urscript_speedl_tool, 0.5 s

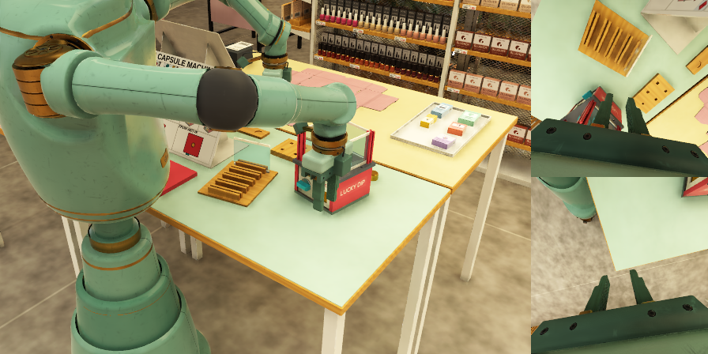R 120 608 912, 0 100 0, 65 0 76, 37. L 23 601 1359, 1 100 0, 18 0 98, 24. Base. Camera 831, 0 52 85, 100 0 0

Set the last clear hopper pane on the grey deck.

speedl(in_tool([0.000, 0.000, 0.000, 0.00, 0.00, 0.00]), a=5) # right
rq_move(170) # right
speedl(in_tool([0.134, 0.053, 0.147, 0.01, 0.00, 0.53]), a=5) # left
rq_move(199) # left
set_base([0.000, 0.000, 0.000])
